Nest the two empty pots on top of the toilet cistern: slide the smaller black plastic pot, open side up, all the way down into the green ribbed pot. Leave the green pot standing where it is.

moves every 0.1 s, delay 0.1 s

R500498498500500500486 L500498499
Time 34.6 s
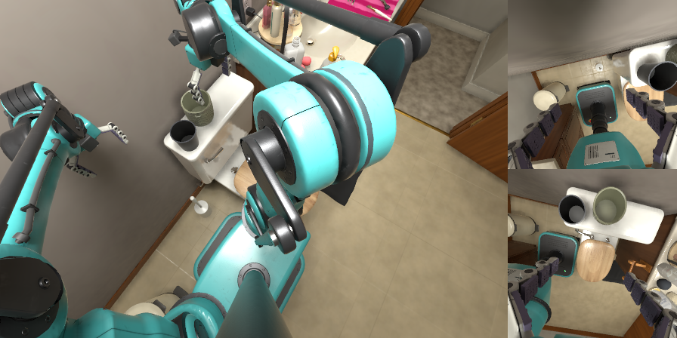C569 R472636368498600499555502583116e517543274 L396652320498600498556503583116e447550235

R493501497
R483507495500500500462
R469514493
R458520491500500500460 L500499498
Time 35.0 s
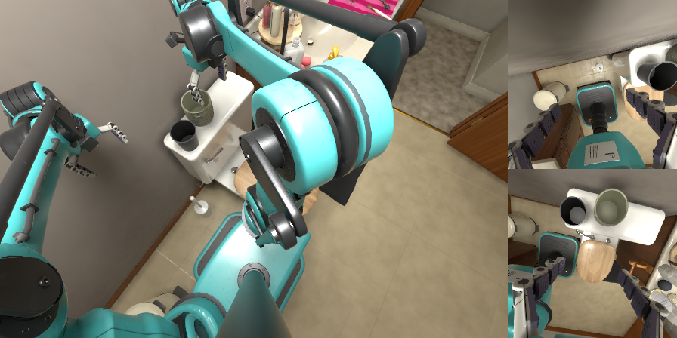C569 R468638367498600499555502583088e517543275 L396652320498600498556503583116e447550235

R450526489500500500474
R447532490500500501464
R448537491
R453541493500500501483
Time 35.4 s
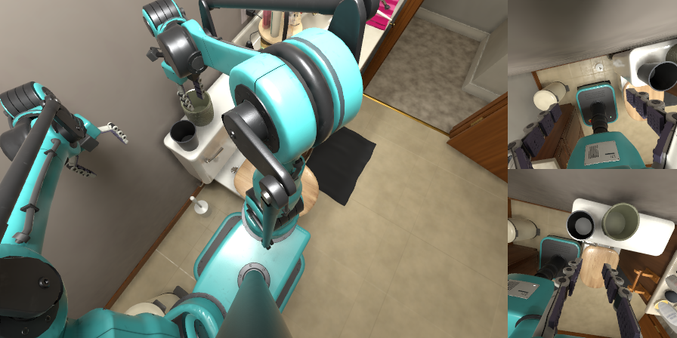C569 R453647365499600499555502583031e512543283 L396652319498600498556503583116e447550235

R458545494
R464549494
R471553495
R478554495
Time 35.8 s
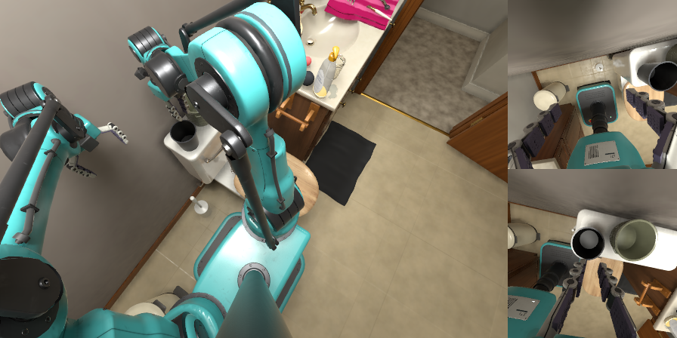C569 R439662363499600499555502583024e501545294 L396652319498600498556503583116e447550235

R485549496
R490540497
R494527498
R497515499
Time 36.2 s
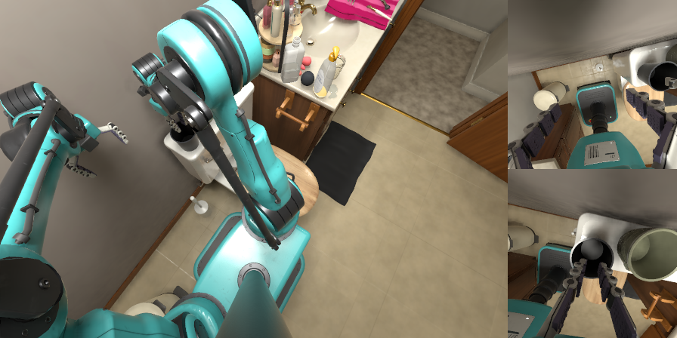C569 R434678362498600499555502583024e491550304 L396652319498600498556503583116e447550235

hold
hold
R501499499
hold
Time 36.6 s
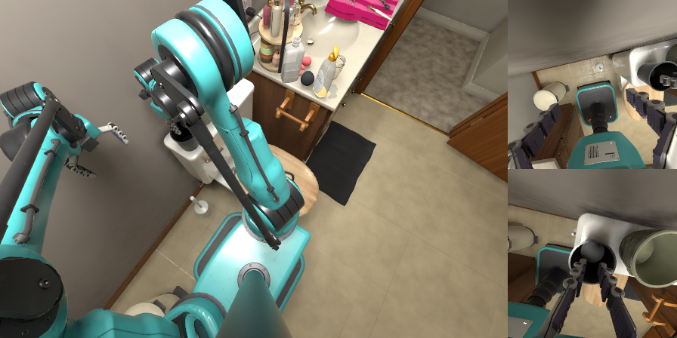C569 R434681362498600499555502583024e488552307 L396652319498600498556503583116e447550235

hold
hold
hold
hold
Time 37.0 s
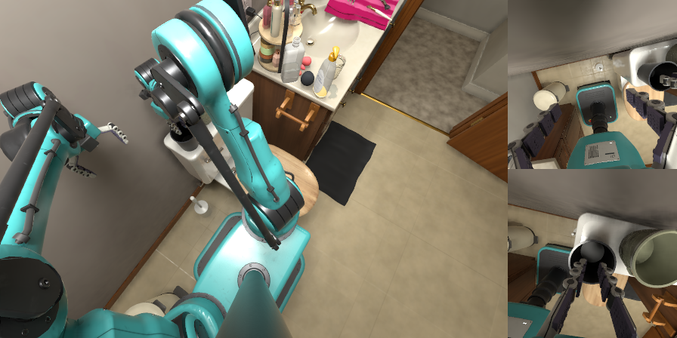C569 R434681362498600499555502583024e488552307 L396652319498600498556503583116e447550235

R500496498
hold
hold
R501498498
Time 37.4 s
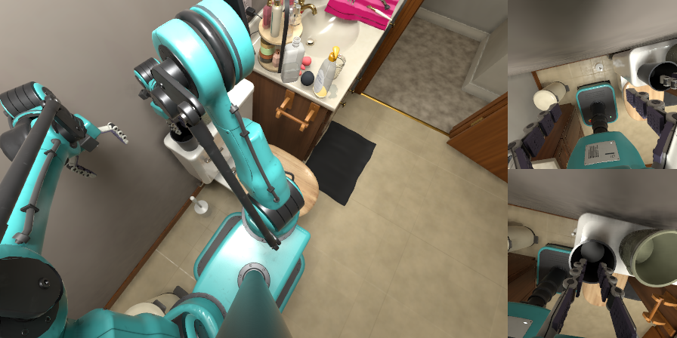C569 R434681362498600499555502583024e488552307 L396652319498600498556503583116e447550235

hold
hold
R501509499
R502520499
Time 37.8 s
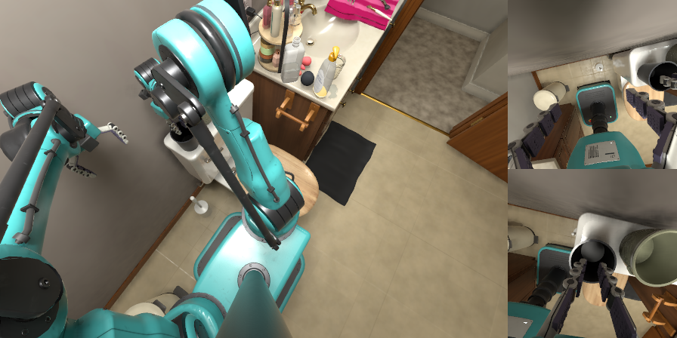C569 R434681362498600499555502583024e488552307 L396652319498600498556503583116e447550235

R502532500
R501536500
R500534500
R500528499500500500534
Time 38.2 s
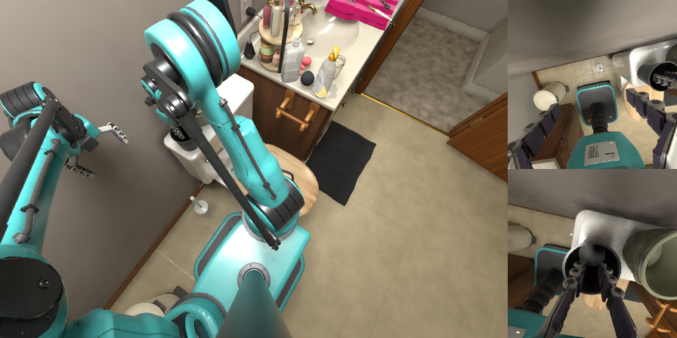C569 R434691362498600499555502583024e484555312 L396652319498600498556503583116e447550235

R500517499
R500508498
hold
hold
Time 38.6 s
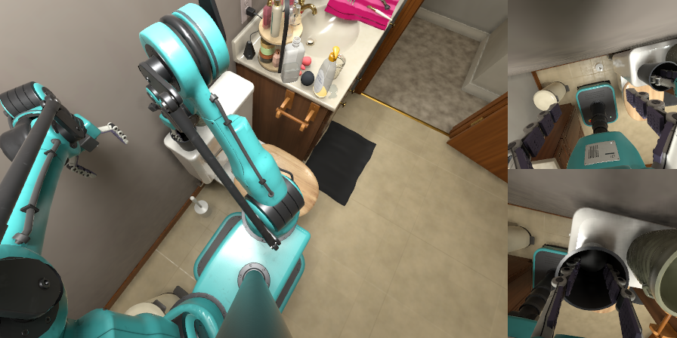C569 R434698363498600499555502583053e479560316 L396652319498600498556503583116e447550235

hold
hold
hold
R500488500
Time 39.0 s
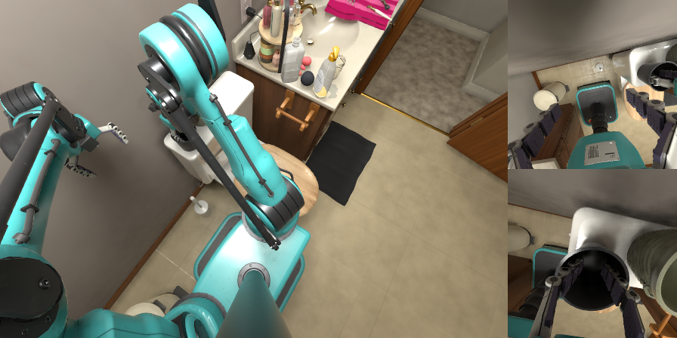C569 R434698362498600499555502583054e479560316 L396652319498600498556503583116e447550235

R500475501
R500458500
R499446499
R499437499
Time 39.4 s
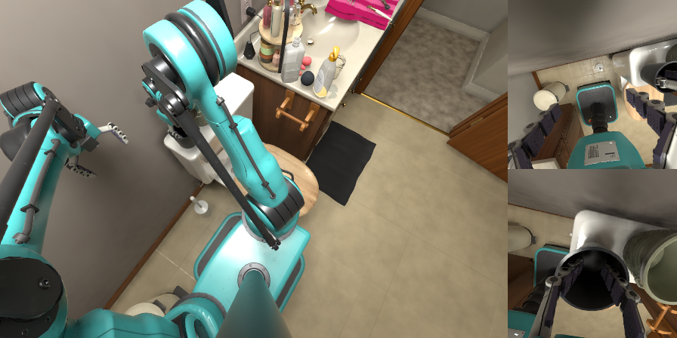C569 R434690363498600498555502583054e482557313 L396652319498600498556503583116e447550235

R500433502
R504436514
R509445528
R514463545
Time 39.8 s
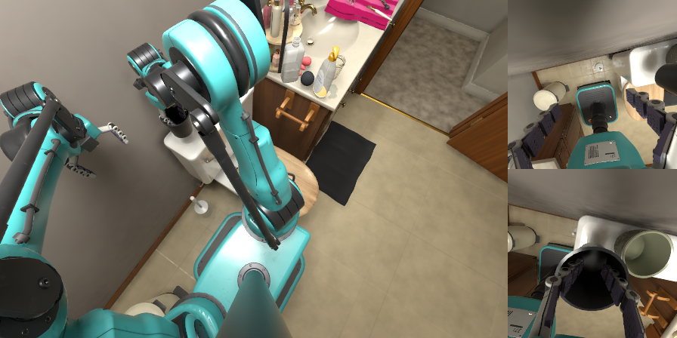C569 R434669365498600498555502583054e493549303 L396652319498600498556503583116e447550235

R517480557
R519493561
R519500559
R517504548 L501498499
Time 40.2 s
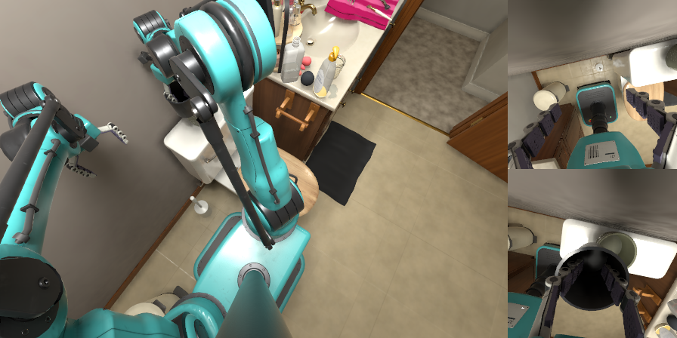C569 R439663383498600498555503583054e495549306 L396652319498600498556503583116e447550235

R514506536
R509505522
hold
R502500503
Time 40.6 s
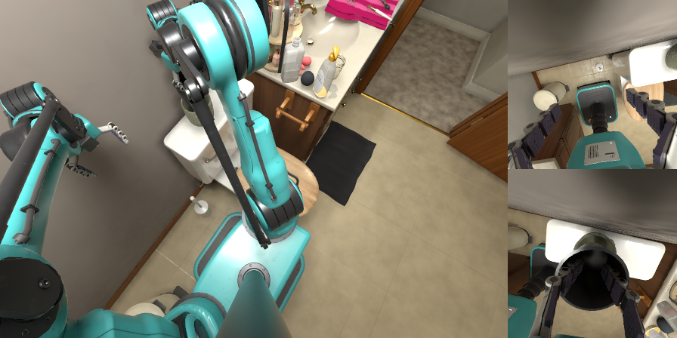C569 R443665394498600498555503583054e494553314 L396652319498600498556503583116e447550235

R501499500
hold
hold
R501506499
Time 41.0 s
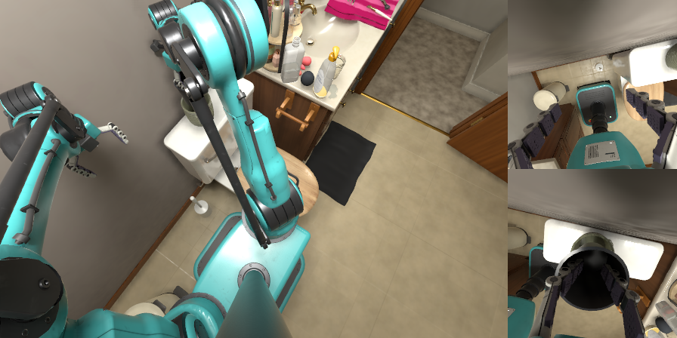C569 R444665395498600498555502583054e493553315 L396652319498600498556503583116e447550235

R501515499
R501527499
R501535498
R501541497
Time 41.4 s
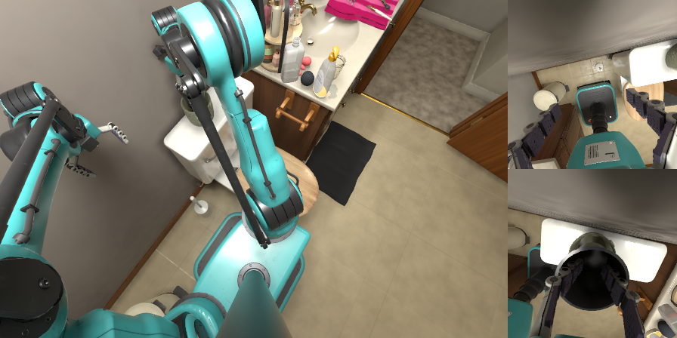C569 R444671395498600499555502583054e492555317 L396652319498600498556503583116e447550235

R502544496
R501542496
R501537497
R501530498
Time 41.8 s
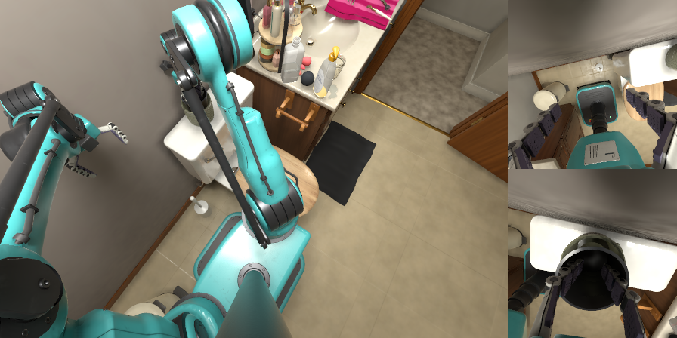C569 R444686394498600499555502583054e488560323 L396652319498600498556503583116e447550235

R501523499
R502517499
R502513498
hold
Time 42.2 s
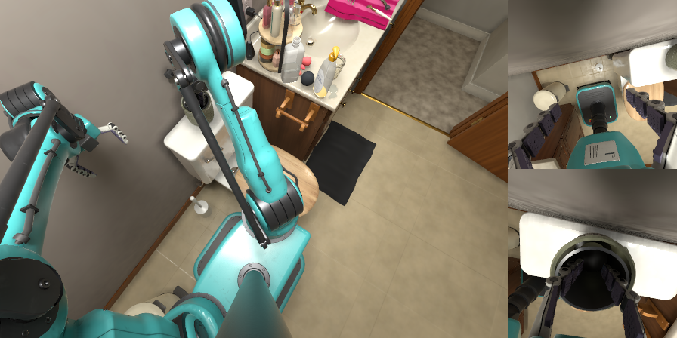C569 R445694394498600499555502583054e486564328 L396652319498600498556503583116e447550235

hold
R500499499
hold
hold
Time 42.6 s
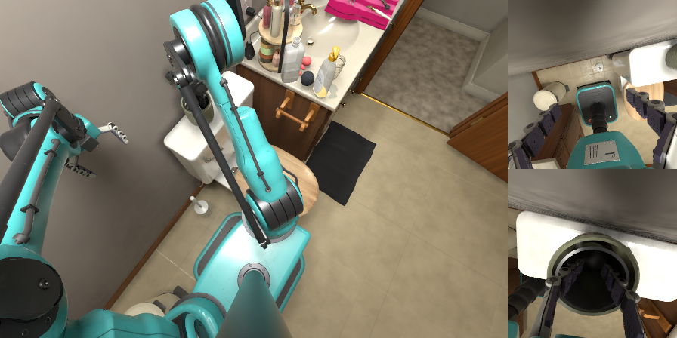C569 R445696394498600499555502583054e485565329 L396652319498600498556503583116e447550235

R500499499500500500490
R500499499500500500490
R500499499500500500490
R500498499500500500480
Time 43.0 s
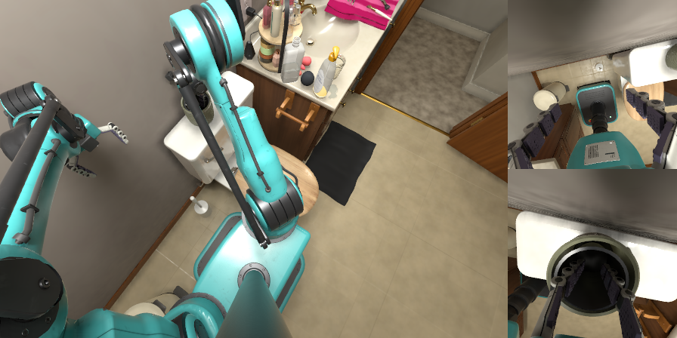C569 R445696394498600499555502583046e485565329 L396652319498600498556503583116e447550235

hold
hold
hold
hold
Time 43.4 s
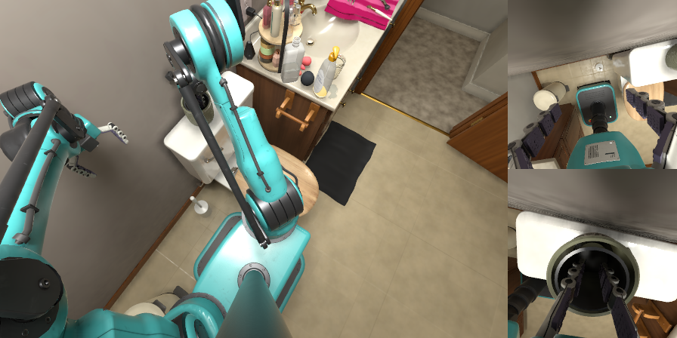C569 R445696394498600498555502583028e485565329 L396652319498600498556503583116e447550235

R500491499
R499478500
R499461500
R501445500
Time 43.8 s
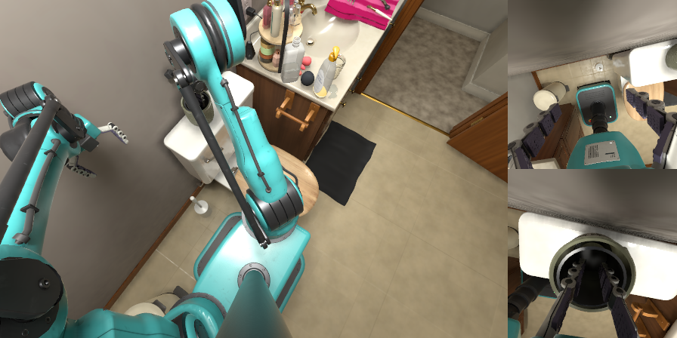C569 R445692394498600498555502583028e485564328 L396652319498600498556503583116e447550235

R504434498
R508430495
R514432490
R520436484
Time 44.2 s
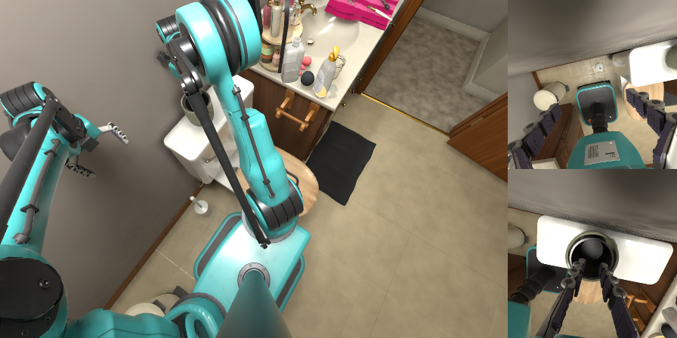C569 R446672394498600498555502583028e491556319 L396652319498600498556503583116e447550235

R525446480501500500540
R527460480501500500540
R522475484500500500540
R514487490500500500540
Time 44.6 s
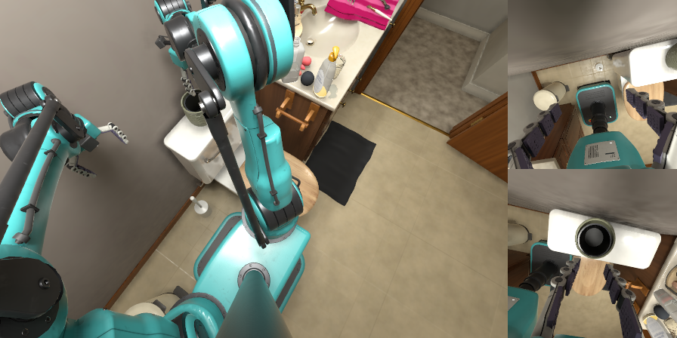C569 R453656389498600499555502583061e500548306 L396652319498600498556503583116e447550235

R506494495500500500540
R502497498500500500534
hold
hold
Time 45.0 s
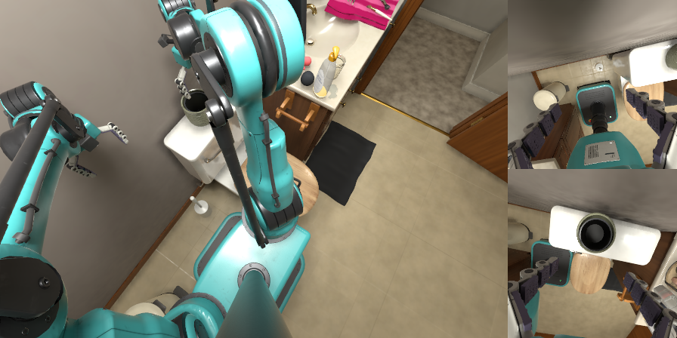C569 R455654387498600499555502583116e502547302 L396652319498600498556503583116e447550235

hold
hold
hold
hold
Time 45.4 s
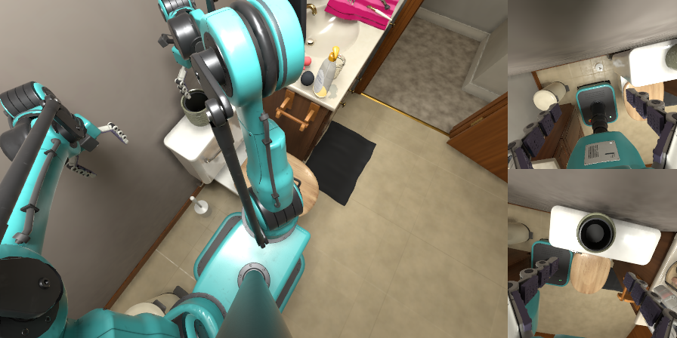C569 R455654387498600499555502583116e502547302 L396652319498600498556503583116e447550235

hold
hold
hold
hold
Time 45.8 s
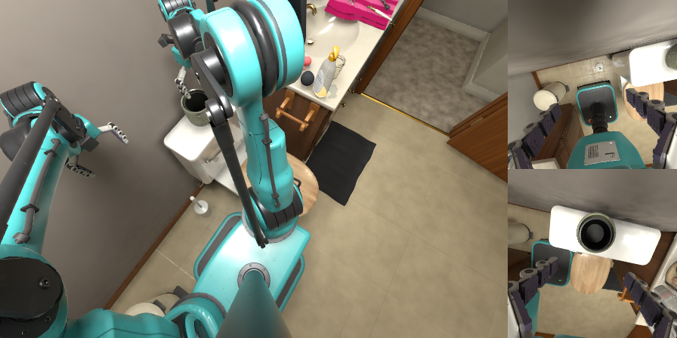C569 R455654387498600499555502583116e502547302 L396652319498600498556503583116e447550235

hold
hold
hold
hold
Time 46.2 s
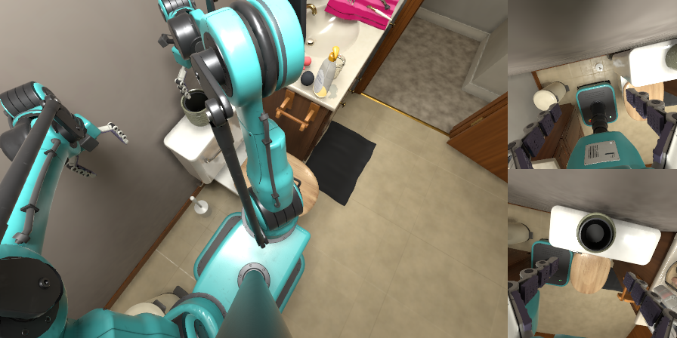C569 R455654387498600499555502583116e502547302 L396652319498600498556503583116e447550235

hold
hold
hold
hold
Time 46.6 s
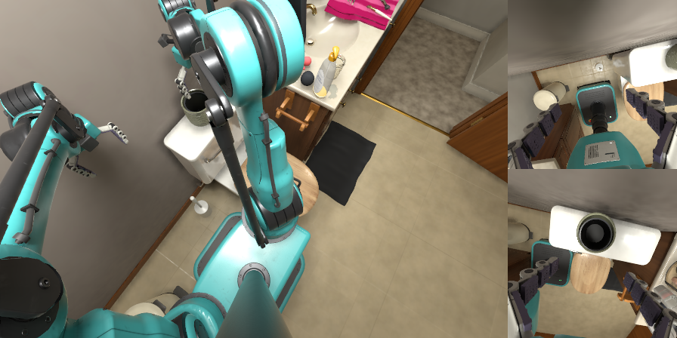C569 R455654387498600499555502583116e502547302 L396652319498600498556503583116e447550235

done
